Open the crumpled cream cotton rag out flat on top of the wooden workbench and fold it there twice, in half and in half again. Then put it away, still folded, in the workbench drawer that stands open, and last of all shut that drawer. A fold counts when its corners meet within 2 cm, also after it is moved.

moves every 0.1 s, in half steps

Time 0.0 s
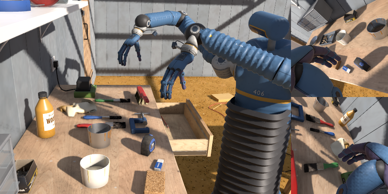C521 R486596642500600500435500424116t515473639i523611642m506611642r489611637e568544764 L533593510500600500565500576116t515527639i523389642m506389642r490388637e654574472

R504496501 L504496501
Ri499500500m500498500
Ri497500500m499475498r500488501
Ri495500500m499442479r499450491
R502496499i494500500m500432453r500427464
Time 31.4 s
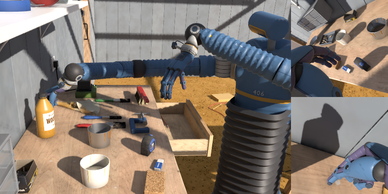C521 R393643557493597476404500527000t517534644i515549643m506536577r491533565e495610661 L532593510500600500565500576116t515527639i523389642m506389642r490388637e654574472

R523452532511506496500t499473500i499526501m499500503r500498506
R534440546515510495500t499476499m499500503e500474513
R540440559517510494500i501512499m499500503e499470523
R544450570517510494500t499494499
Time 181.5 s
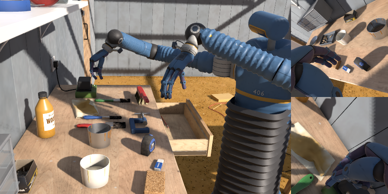C521 R441615625500600500408500460003t517528644i515558642m506534580r491531570e520598738 L533593510500600500565500576116t515527639i523389642m506389642r490388637e654575471

hold
L504496499
Rm500500502
hold
R499502496501494502500t499493499i500503500 L503496501
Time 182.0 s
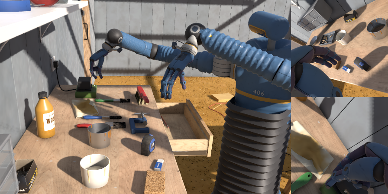C521 R441614626500600500408500460003t517528644i515558642m506534580r491531570e520598739 L533593510500600500565500576116t515527639i523389642m506389642r490388637e654575471

R491510490500486500500t499489499i500507500
R480522483502474499500t499486499i500510500
R474532477501466497500t499484498i500511500
R471536474501462497500t499484498i500510500
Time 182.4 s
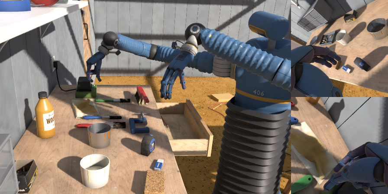C521 R437618624500600501415501448014t517521644i515567642m506534581r491531570e519599736 L533593510500600500565500576116t515527639i523389642m506389642r490388637e654575472

R471536474502462499500 L504496501
R471536474502462499500
R471536474501462497500
R469536474501462497500
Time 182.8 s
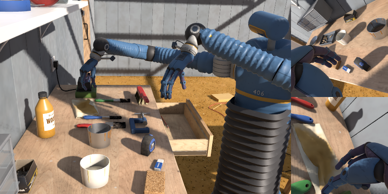C521 R429628617502600503435504424028t517512644i515575642m506534582r491531570e515600730 L533593510500600500565500576116t515527639i523389642m506389642r490388637e654575471

R471534474500462500500
R477536480500470500500t498496499e478504465
R486538488500480500500m500500499
R494538494500488500500
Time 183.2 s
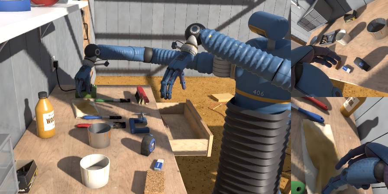C521 R424637613502600504454505411029t516510644i515575642m506534582r491531570e511601724 L532593510500600500565500576116t515527639i523389642m506389642r490388637e654575471

R501540497
R502532499t499498500m501500499
R503520501
R505508503t499496500i500503500
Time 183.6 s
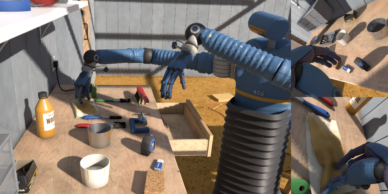C521 R423645613502600504456505410030t516509644i515575642m506534581r491531570e511603724 L533593510500600500565500576116t515527639i523389642m506389642r490388637e654575471

R506500504498500501500t499498500i500501500
R506498506t499495499i500505500
R506498506498500501500t499497499i500502500
R506498506t499494499i500506500
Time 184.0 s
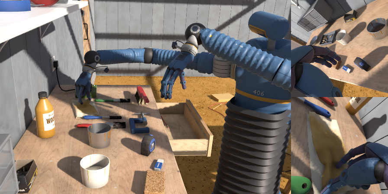C521 R424645614502600503456503410035t516506644i515578642m507534581r491531570e512602726 L533593510500600500565500576116t515527639i523389642m506389642r490388637e654575471

R506498506499500503500t498498500i499503500
R506498504t498495499i499506500
R506496504t499495499i500507500
Ri500507500
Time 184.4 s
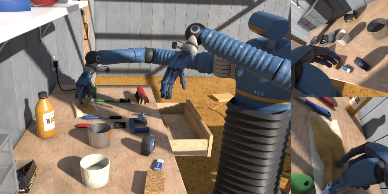C521 R425646615501600502456502410043t516501643i515584642m507534581r491531570e513602727 L533593510500600500565500576116t515527639i523389642m506389642r490388637e654575471

R503492501
R502478499
R503460497500498500500t499497499i500502500
R502448487498490501500t499494499i500503500
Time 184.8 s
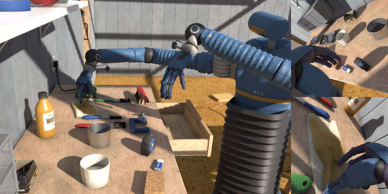C521 R424642614501600502456502410048t515498642i515589642m507534581r491531570e513602727 L533593510500600500565500576116t515527639i523389642m506389642r490388637e654575471

R499450477498482501500
R495470464500472500500t500495499
R494488456500466500500
R495498451498462501500
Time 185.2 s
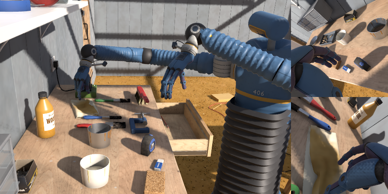C521 R423636607501600502474502403055t515492641i515591642m507534581r491531570e508602718 L533593510500600500565500576116t515527639i523389642m506389642r490388637e654575471

R493498452498462501500
R494498449498462501500e471504430
R494498449500462500500
R495496451498462501500
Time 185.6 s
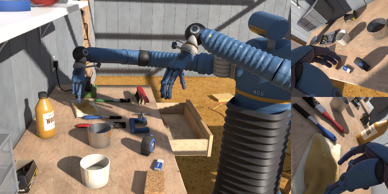C521 R421637597500600500502500400056t515492641i515591642m507534581r491531570e503603705 L533593510500600500565500576116t515527639i523389642m506389642r490388637e654575471

R495500451498462501500
R494504456500464500500
R495508459500468500500
R498522473500480500500
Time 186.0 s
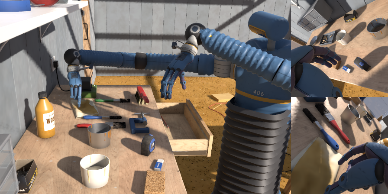C521 R419638587501600499529499404056t515492641i515591642m507534581r491531570e498605690 L533593510500600500565500576116t515527639i523389642m506389642r490388637e654575471

R500532487500490500500
R502532499
R502522499
R493510498
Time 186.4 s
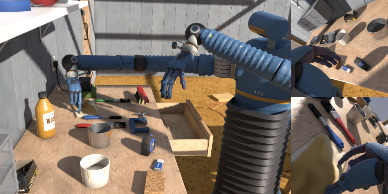C521 R419645585501600499533499406056t515492641i515591642m507534581r491531570e498608688 L533593510500600500565500576116t515527639i523389642m506389642r490388637e654575471

R482500495
R467496494501504502500
R454496494e491494440
R445496493500504500500e490492423
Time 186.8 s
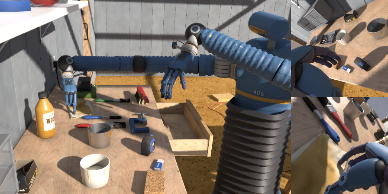C521 R412646584501600499531499405056t515491641i515591642m507534581r491531570e496607680 L533593510500600500565500576116t515527639i523389642m506389642r490388637e654575471

R444496491500506500500e491492415
R453496486501510502500
R466496479501514502500t499501500
R482496470501522502500
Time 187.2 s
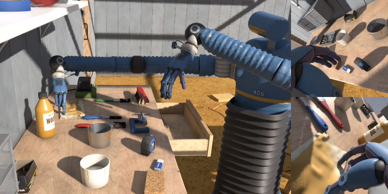C521 R401646581501600499525499403056t515491641i515591642m507534581r491531570e495605667 L533593510500600500565500576116t515527639i523389642m506389642r490388637e654575471

R495494464501526502500
R505496469499524503500
R508494479499516503500
R505478490501508502500 L503496501
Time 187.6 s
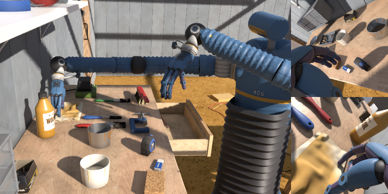C521 R400646575500600499509499400055t515492641i515591642m507534581r491531570e495605667 L533593510500600500565500576116t515527639i523389642m506389642r490388637e654575471

R504460499500504500500t500503501i500498501
R506438519500504500500t500506501i500494500
R509426539500506500500t500509502i500491500e500472521 L504496501
R511424561500510500500t500510502i500489500
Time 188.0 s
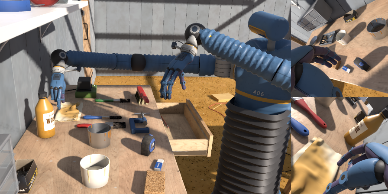C521 R401635578500600499505499400047t515498642i515585642m507534581r491531570e495601671 L532593510500600500565500576116t515527639i523389642m506389642r490388637e654575472

R515432579500512500500t500511502i500489500
R516440587500514500500t500512501i500489500
R516444581500514500500t499511501i500489500
R514454563500512500500t499504500i500495500
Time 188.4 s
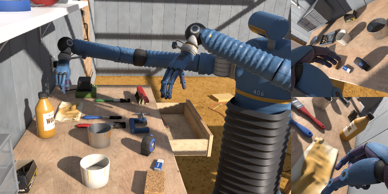C521 R403623595500600500495499400029t516509644i515571642m507536580r491531570e498598688 L533593510500600500565500576116t515527639i523389642m506389642r490388637e654575471

R511468541t499504500i500496500
R506482519t499504500i500499500
R502492508500502500500
Rt499503500i500497499m500498499 L504496499
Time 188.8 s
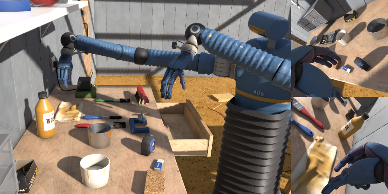C521 R404619601500600499492499400026t516511644i515568642m507536580r491531570e499597693 L533593510500600500565500576116t515527639i523389642m506389642r490388637e654575471

Rt499504501i501496499m500499497r500501497
Rt499503500i500501500m500498500r500500501 L504496501
Rt499503500i500499500m500498500r500500501
Rt499503500i500498500m500498497r500500499
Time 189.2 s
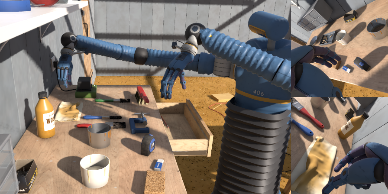C521 R404619601500600499492499400024t516513644i515567642m506536580r491532570e499597694 L533593510500600500565500576116t515527639i523389642m506389642r490388637e654575471

R506494498m500499496r500500496
Rt499500500i500502500m500499501r500500501
R504494499t499501500i500504501m500499502
Rr500500503 L503496501
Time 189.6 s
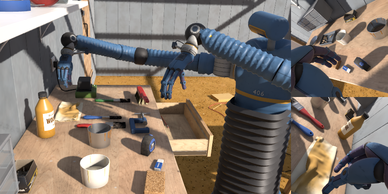C521 R404619600500600499492499400023t516513645i515566642m506535579r491532570e499597693 L533593510500600500565500576116t515527639i523389642m506389642r490388637e654575471

hold
R505500490
R508506474502498499500
R515518449502496499500e489500459
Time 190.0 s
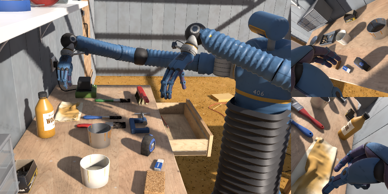C521 R405620598500600500492500400023t516514645i515568643m506535580r491532571e499598692 L533593510500600500565500576116t515527639i523389642m506389642r490388637e654575471

R521530422502494499500
R526536403503494501500 L504496499
R526540397503494501500
R526540399503494501500
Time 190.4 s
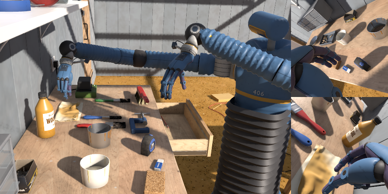C521 R409628579500600502496502400023t516514645i515568643m506535580r491532571e496599681 L533593509500600500565500576116t515527639i523389642m506389642r490388637e654575471

R524542400503494501500
R521544415502496499500e493516427
R516546440502496499500e497516444 L503496501
R510542467e500520466
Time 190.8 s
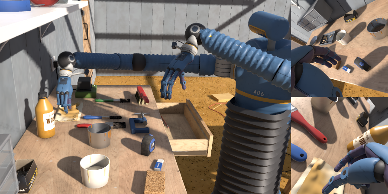C521 R412637563501600504500504400023t516514645i515568643m506535580r491532571e495602669 L533593509500600500565500576116t515527639i523389642m506389642r490388637e654575472

R506536487e500520481 L503496503
R508520499
R513504502
R524496503
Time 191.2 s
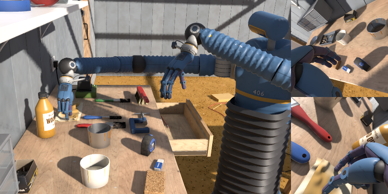C521 R414645560500600504500504400023t516514645i515568643m506535580r491532571e495604669 L532593510500600500565500576116t515527639i523389642m506389642r490388637e654575472

R533494504
R540496506 L504496499
R540496506
R535494505
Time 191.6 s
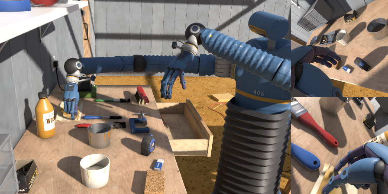C521 R421645561500600504500504400023t516514645i515568643m506535580r491532571e496605676 L533593510500600500565500576116t515527639i523389642m506389642r490388637e654575472

R528494503
R518488503
R507474502
R494462514
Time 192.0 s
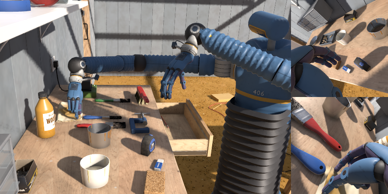C521 R425643561500600504500504400023t516514645i515568643m506535580r491532571e496605679 L532593510500600500565500576116t515527639i523389642m506389642r490388637e654575472

R482458535
R468466559e501490510
R456482577e504496518
R449492588e504502520
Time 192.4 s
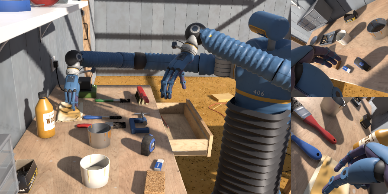C521 R418637573500600504500504400023t516514645i515568643m506535580r491532571e497602683 L533593510500600500565500576116t515527639i523389642m506389642r490388637e654575472

R447496589e502502512 L503498501
R450496586e501498508
R453498582
R463508569
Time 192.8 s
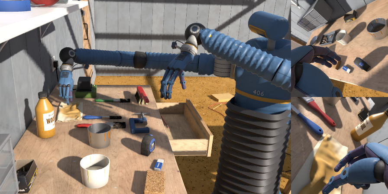C521 R406637591500600503500503400023t516514645i515568643m506535580r491532571e498602688 L532593510500600500565500576116t515527639i523389642m506389642r490388637e654575471

R475522546
R487530525 L504498499
R497526509
R505514503
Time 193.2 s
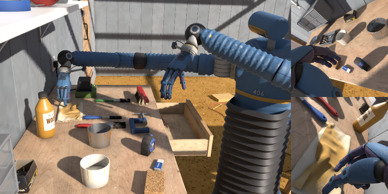C521 R402644598500600504500504400023t516514645i515568643m506535580r491532571e498604689 L533593510500600500565500576116t515527639i523389642m506389642r490388637e654575471

R513502502 L504494501
R520496504
R528494508
R533496510
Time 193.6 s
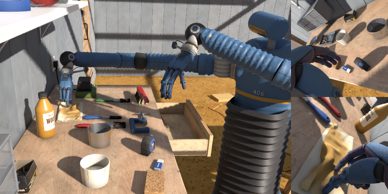C521 R406644599500600504500504400023t516514645i515568643m506535580r491532571e499605693 L533593510500600500565500576116t515527639i523389642m506389642r490388637e654575471

R535496512
R537494509
R537494509
R537496509
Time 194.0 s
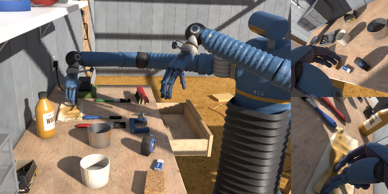C521 R413644601500600504500504400023t516514645i515568643m506535580r491532571e501605701 L533593510500600500565500576116t515527639i523389642m506389642r490388637e654575471

R535496512
R530496509
R521494508
R513486502
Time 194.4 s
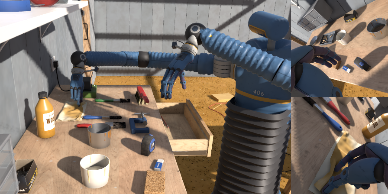C521 R418645603500600504500504400023t516514645i515568643m506535580r491532571e503605707 L533593510500600500565500576116t515527639i523389642m506389642r490388637e654575471

R506472500e498492492
R494452500e494488481
R480432498498502501500e487486466
R467422496496504501500e483486455
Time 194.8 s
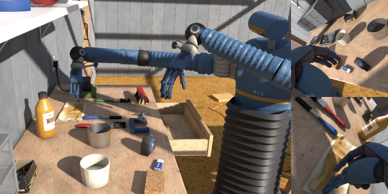C521 R417638603500600503500503400023t516514645i515568643m506535580r491532571e503602705 L533593510500600500565500576116t515527639i523389642m506389642r490388637e654575471

R456422493496506499500e482484443
R456434493496506499500
R468450493498504501500
R483468499499504503500
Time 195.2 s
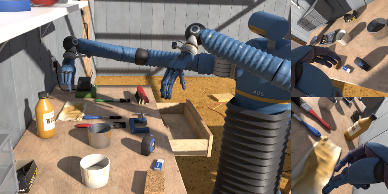C521 R408624601501600500496500400023t516514645i515568643m506535580r491532571e500599696 L533593510500600500565500576116t515527639i523389642m506389642r490388637e654575471

hold
hold
hold
hold
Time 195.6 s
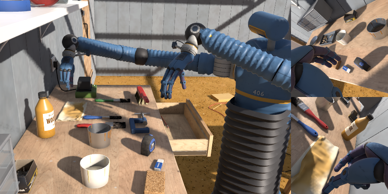C521 R407622601500600500495500400023t516514645i515568643m506535580r491532571e500598696 L533593510500600500565500576116t515527639i523389642m506389642r490388637e654575471

R502494499
R504496501500498500500
R513512508502496499500
R525532517502492499500
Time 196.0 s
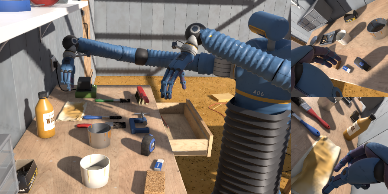C521 R408624602500600501497501400023t516514645i515568643m506535580r491532571e500599696 L533593510500600500565500576116t515527639i523389642m506389642r490388637e654575471

R539558529504486501500
R545576536504484501500
R536576528504488499500
R521564514502492499500e504512513
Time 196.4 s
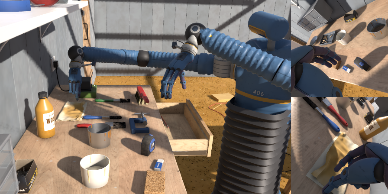C521 R415640608500600503507503400023t516514645i515568643m506535580r491532571e503604706 L533593510500600500565500576116t515527639i523389642m506389642r490388637e654575471

R511546503
R505526503
R504512501
hold
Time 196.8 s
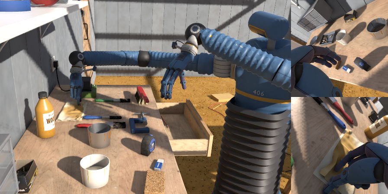C521 R416646608500600503508503400023t516514645i515567642m506535580r491532571e504604708 L533593510500600500565500576116t515527639i523389642m506389642r490388637e654575471

R503500501
Ri500498500
Rt499504500i500495500
hold
Rt499504500i500495500
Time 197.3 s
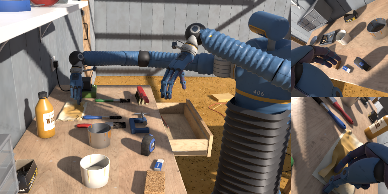C521 R416646608500600503508503400019t516515645i515564642m506535580r491532571e504604708 L533593510500600500565500576116t515527639i523389642m506389642r490388637e654575471

Rt499505500i500495500
R503498501
Ri500496500
Rt499505500i500496500
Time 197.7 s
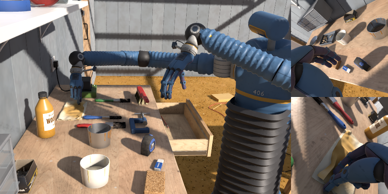C521 R416646608500600503508503400014t516518645i515560642m506535580r491532571e504604708 L533593510500600500565500576116t515527639i523389642m506389642r490388637e654575471

Ri500496500
Ri500496500
Rt498505500i499496500
Ri499496501
